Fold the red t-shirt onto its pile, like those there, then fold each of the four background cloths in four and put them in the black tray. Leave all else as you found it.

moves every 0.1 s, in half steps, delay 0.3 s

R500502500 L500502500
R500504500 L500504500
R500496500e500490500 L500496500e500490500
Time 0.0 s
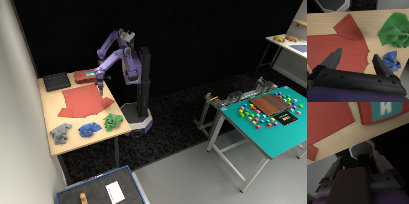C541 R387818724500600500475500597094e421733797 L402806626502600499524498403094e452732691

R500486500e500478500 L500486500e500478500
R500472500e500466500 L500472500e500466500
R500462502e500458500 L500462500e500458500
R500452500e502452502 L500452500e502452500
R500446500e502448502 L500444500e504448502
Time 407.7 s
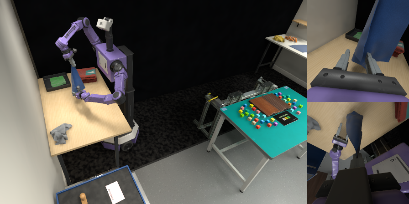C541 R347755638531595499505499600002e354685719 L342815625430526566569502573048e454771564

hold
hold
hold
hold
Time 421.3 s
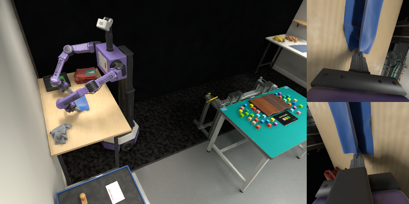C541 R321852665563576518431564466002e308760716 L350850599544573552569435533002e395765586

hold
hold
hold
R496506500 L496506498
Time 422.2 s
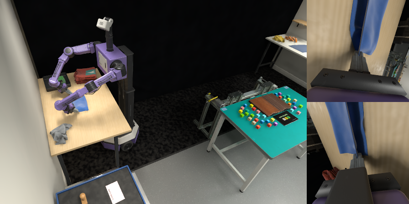C541 R318854664563576517431564466002e309762714 L347852598544573552569435533002e393768589

hold
L500506500
hold
R500506500498500500515 L500506500500500500514
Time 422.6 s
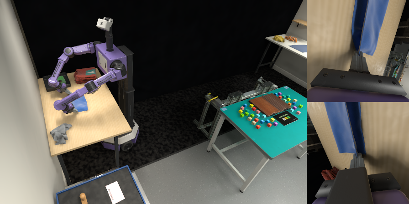C541 R317854664562577517431564466002e309762714 L346852598543574552570436533002e393768590

R500506500498500500514
R500506500
hold
hold
hold
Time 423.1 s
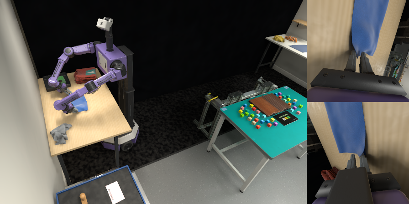C541 R317854664562577517431563466016e309761715 L346852598543574552570436533016e393768590

R488496493498500508500 L488494493496500506500
R479484487493500514500 L479482487491500514500
R473470485489500519500e489462525 L475468483489500519500
R477464487487500523500 L479464485487500523500
R482458491487500527500 L485458489487500525500
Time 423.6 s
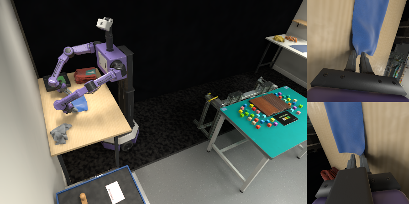C541 R315852663559579516429560465016e308759715 L344850597541576550571439534016e394766589

R488456495485500527500 L488458493485500527500
R494470498489500519500 L494470498489500521500
R498486500
hold
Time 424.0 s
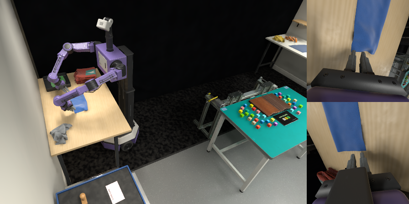C541 R311845661546588509420546460016e306750722 L341842594529585544580453539016e400755580

hold
hold
R508494492500512508540 L505490486496500504540
R517482485497522514540 L511472475490500509540
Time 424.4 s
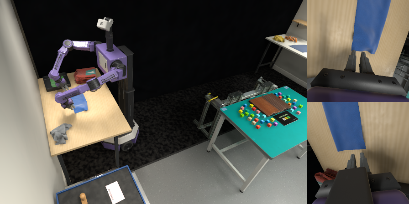C541 R311843661542590507418541459016e306747724 L341840594524588541582459540016e402752578

R521474479497532518540 L514458463485502513523
R523474479497534518533 L516454461485502513500e543446476
R523476479499536518500 L512456459485504513500e537448482
R521478477499536516500 L510460458485502511500
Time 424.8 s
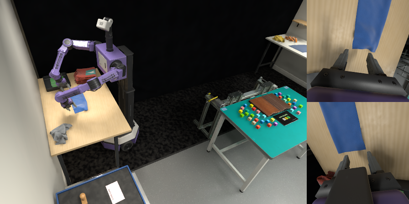C541 R313840659537593502412535468056e306742726 L342835591520591537584464541060e406747575

R521484477499536514500e510458497 L508466458485502511500
R523488479499538512500e510464493 L508470458486502509500
R525494479502538510500e511468487 L506474460488502509500
R525498479502538508500 L506478460486502507500
